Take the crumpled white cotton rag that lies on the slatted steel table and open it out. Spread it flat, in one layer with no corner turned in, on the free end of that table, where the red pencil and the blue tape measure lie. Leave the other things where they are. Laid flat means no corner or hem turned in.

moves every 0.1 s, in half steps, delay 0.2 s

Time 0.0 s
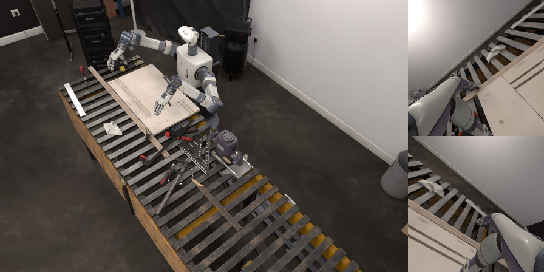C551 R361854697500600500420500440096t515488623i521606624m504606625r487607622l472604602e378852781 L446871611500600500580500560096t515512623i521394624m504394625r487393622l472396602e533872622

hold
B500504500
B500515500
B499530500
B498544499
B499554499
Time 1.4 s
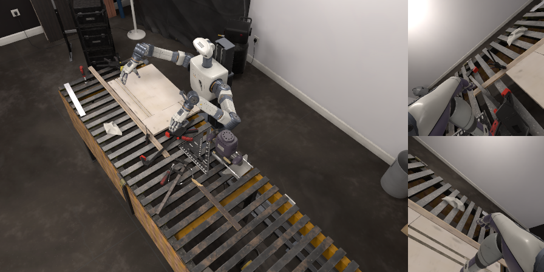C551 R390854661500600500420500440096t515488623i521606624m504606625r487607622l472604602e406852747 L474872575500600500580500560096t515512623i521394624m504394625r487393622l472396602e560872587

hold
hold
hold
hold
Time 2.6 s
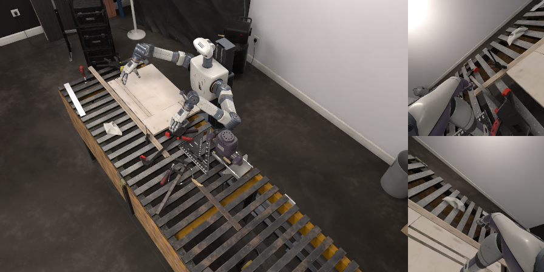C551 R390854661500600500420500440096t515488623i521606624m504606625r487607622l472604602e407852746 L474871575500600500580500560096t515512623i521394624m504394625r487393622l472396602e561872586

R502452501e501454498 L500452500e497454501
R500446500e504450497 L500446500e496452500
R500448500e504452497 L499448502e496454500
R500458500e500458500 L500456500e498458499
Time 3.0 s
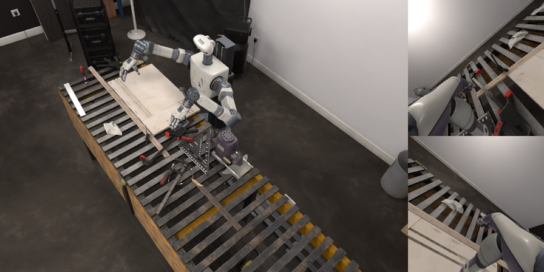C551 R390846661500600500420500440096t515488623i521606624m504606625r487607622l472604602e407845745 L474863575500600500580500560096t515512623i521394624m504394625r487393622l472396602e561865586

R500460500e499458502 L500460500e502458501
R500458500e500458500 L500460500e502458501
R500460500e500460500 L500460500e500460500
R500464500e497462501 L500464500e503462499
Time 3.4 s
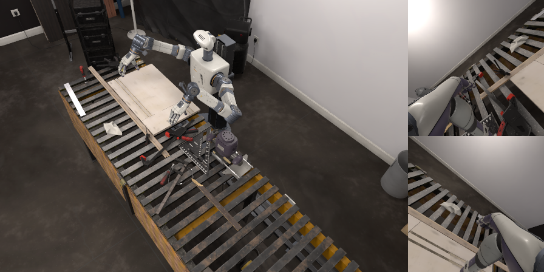C551 R390836661500600500420500440096t515488623i521606624m504606625r487607622l472604602e408835745 L474853575500600500580500560096t515512623i521394624m504394625r487393622l472396602e560856586

R500476500e495470504 L500474500e507466499
R500490500
L500498500
R498500499
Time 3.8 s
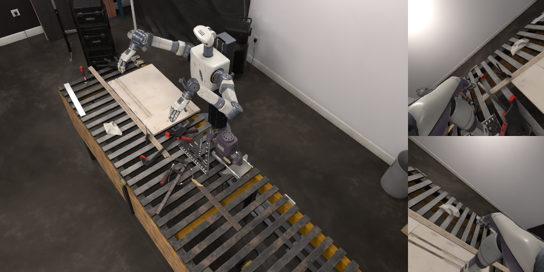C551 R390830661500600500420500440096t515488623i521606624m504606625r487607622l472604602e407828746 L474847575500600500580500560096t515512623i521394624m504394625r487393622l472396602e561847586

hold
hold
R498508495497498501500t500506501i500494501m500493500r500493500l500495503 L486506504499502502500t500494501i500506501m500507500r500507500l500505503
R493522483495496504500t500512501i500488501m500488500r500488500l500491505 L469514506497506505500t500489501i500512501m500512500r500512500l500509505
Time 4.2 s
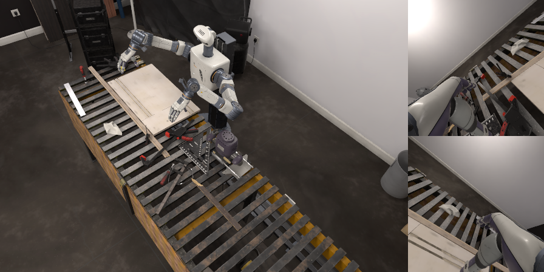C551 R390830661500600500420500440096t515488623i521606624m504606625r487607622l472604602e407827746 L474847575500600500580500560096t515512623i521394624m504394625r487393622l472396602e561847586

R485542469491494509500t500512501i500486501m500488500r500488500l500491504 L443528512497510510500t500488501i500514501m500512500r500512500l500509504
R482554458487490511500t500513500i500489500m500488500r500488500l501490504 L422538514494514515500t500487500i500512500m500512500r500512500l501510504
R478564452486488513500t500512500i500489500m500488500r500488500l501492503 L408546518493516517500t500488500i500511500m500512500r500512500l501508503
R478568449486488513500t500512500i500489500m500488500r500488500l500484502 L404548521495518518500t500488500i500511500m500512500r500512500l500516502
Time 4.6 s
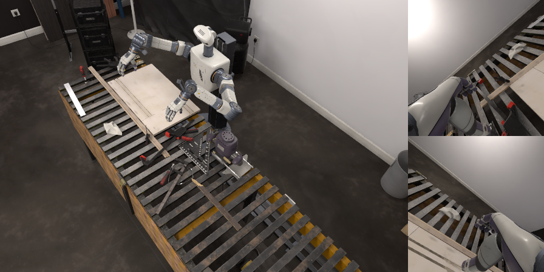C551 R388835657496600495422494438078t515500624i521592626m504594625r488594622l472595607e406830746 L466851577495600498583505555079t515500624i521408626m504406625r488405622l472405607e559848586

R480570448484488512500t500512500i500489500m500488500r500488500 L403548520494518519500t500487500i500511500m500512500r500512500l500514501
R480568448483488514500t500505500i500499500m500499500r500495500l500495499 L404548518494518519500t500496500i500501500m500501500r500506500l500505499
R479568447483486514500t501519497i500492499m500496499r500496500l500499499 L403548520494518519500t501483498i500508499m500504499r500505500l500501499
R479568447483486514500t500502500i500497500m500496500r500497500 L404548518494518519500t500498500i500504500m500505500r500504500l500501500e453528502
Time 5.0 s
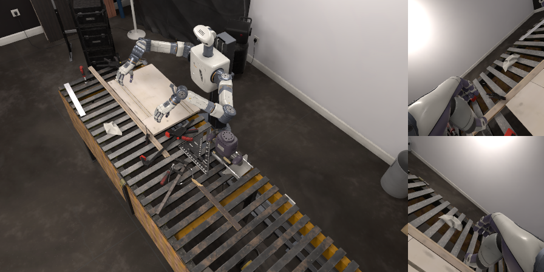C551 R383849646488598484429480432049t515515624i521579626m504579625r488579622l472578610e403840746 L445861581482598495588518544049t515485624i521422626m504421625r488421622l473422610e550854585

R478570449483488514500t500505500i500495500m500496500l500498500e495530502 L404548518492518519500t500498500m500505500r500503500e454528505
R479568450483488514500t499494501i500500501m500497500e496554491 L404548518492518519500t500499500i500502500m500501500e448532508
R479568450483488514500i500501500m500499500 L404550518494518519500t500501500i500501500m500501500e449536511
R477572446483488514500t500497500i500501500 L401550519494518519500i500499500
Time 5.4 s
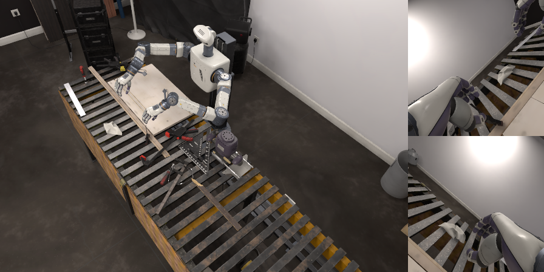C551 R378864634480594472438466429039t515522624i521575626m504576625r488576622l472578609e401849745 L424870585469595494590531531040t515480624i521426626m504425625r488425622l472423609e540860585

R476570448485488515500 L402550517494516519500i500499500
R479570447485488515500 L404548518492516519500
R478566452483488514500 L409546517492516519500
R482562454484488512500 L414544517493516517500
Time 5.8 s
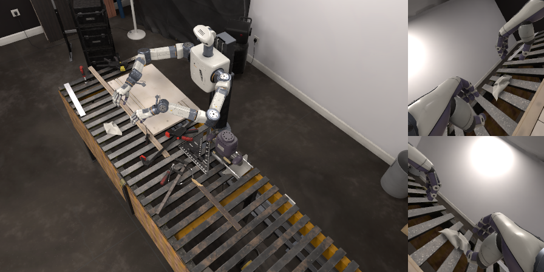C551 R374878623474588460449453428042t515519624i521576626m504575625r488576622l472578609e401862742 L403881589456590495588544518040t515480624i521426625m504425625r488425622l473423609e528867589

R484548466488492509500 L433536511495512513500
R490530476493496505500 L456522506497508510500
R497512489496498503500 L480508503499504506500
R500502496
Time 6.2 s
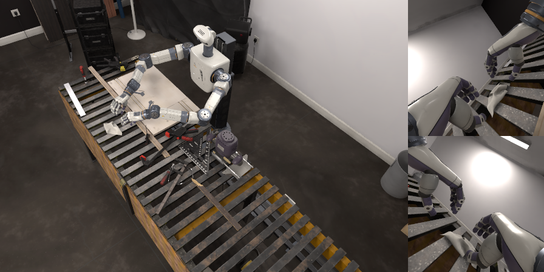C551 R370890614471582450458442430042t515518624i521576626m504575625r488576622l472578609e403872738 L387889592447585496585553507040t515480624i521426625m504425625r488425622l473423609e515874594

hold
hold
R498510492
R493522480
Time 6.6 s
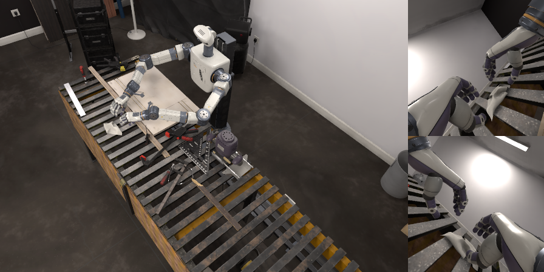C551 R369890613471581449459441430042t515518624i521576626m504575625r488576622l472578609e404873736 L385889592445584497584555506040t515480624i521426625m504425625r488425622l473423609e513875595

R489536467
R484544457499500502500
R485548456
R486548463
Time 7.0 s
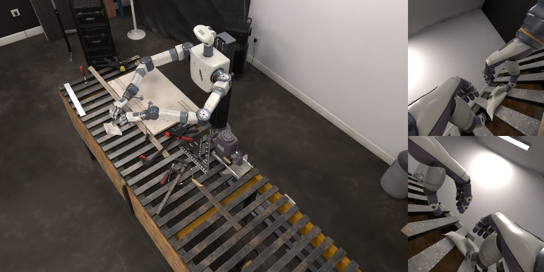C551 R368896608471581449459442430042t515518624i521576626m504575625r488576622l472578609e405875732 L385889592445584496584555506040t515480624i521426625m504425625r488425622l473423609e513875595

R487548474 L500500500
R486544483
R483530486
R479516484t500505500i500494500m500495500r500495500l500494500
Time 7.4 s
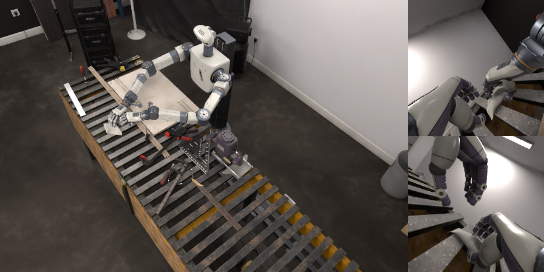C551 R365906601471581449459441430042t515518624i521576626m504575625r488576622l472578609e410878723 L385889592445584496584555506040t515480624i521426625m504425625r488425622l473423609e513875595

R480504487
R485498490i500494500m500495500r500495500l500494500
R490496497t500504500i500494500m500495500r500495500l500495500
R495498504i500494500m500495500r500495500l500495500
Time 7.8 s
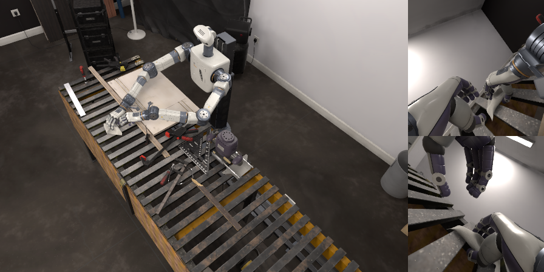C551 R361909598470581449460441430033t515522624i521571626m504571625r488571622l472572609e413877717 L385889592445584496584555506040t515480624i521426625m504425625r488425622l473423609e513875595

R499498506t500503500i500494500m500495500r500495500l500495500
R501500507t500504500i500494500m500495500r500495500l500495500
R501500507t500504500i500494500m500495500r500495500l500495500
R501500507t500504500i500494500m500495500r500495500l500495500
